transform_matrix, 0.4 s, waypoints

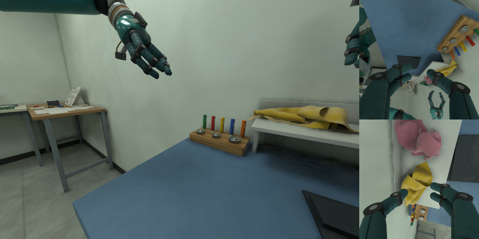R 625 -212 1151, 21 -2 -98, -97 9 -21, 45, tips 0 -32 145, 12 30 147, -12 30 147. L 471 211 1132, 7 -64 -76, 100 0 9, 30, tips 0 24 145, 12 -23 146, -12 -23 147. Base. Head 24 14. Camera 193 38 1084, 88 40 -25, 41 -91 0
right matrix: -0.087 -0.974 0.207 0.625 -0.996 0.085 -0.019 -0.212 0.001 -0.208 -0.978 1.151; gripper: 0.045; thumb: 0.000 -0.032 0.145; index: 0.012 0.030 0.147; middle: -0.012 0.030 0.147
left matrix: 0.057 0.996 0.071 0.471 0.765 0.002 -0.644 0.211 -0.642 0.091 -0.762 1.132; gripper: 0.030; thumb: 0.000 0.024 0.145; index: 0.012 -0.023 0.146; middle: -0.012 -0.023 0.147
base: 0.000 0.000 0.000
head: 0.420 0.248

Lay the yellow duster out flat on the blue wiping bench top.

right matrix: -0.113 -0.974 0.196 0.625 -0.994 0.111 -0.019 -0.215 -0.003 -0.197 -0.980 1.141; gripper: 0.035; thumb: 0.000 -0.027 0.145; index: 0.012 0.025 0.147; middle: -0.012 0.025 0.147
left matrix: 0.056 0.996 0.071 0.471 0.765 0.002 -0.644 0.211 -0.641 0.090 -0.762 1.132; thumb: 0.000 0.024 0.146; index: 0.012 -0.024 0.146
